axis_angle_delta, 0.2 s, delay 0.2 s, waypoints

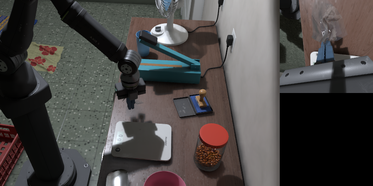R 443 291 872, 0 0 -100, 37 93 0, 2. Camera 1104 -221 1759, -55 46 -70, 64 77 0

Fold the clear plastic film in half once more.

position: 0.0 0.0 4.8; rotation: -0.44 0.45 0.78 0.2; gripper: 0.5
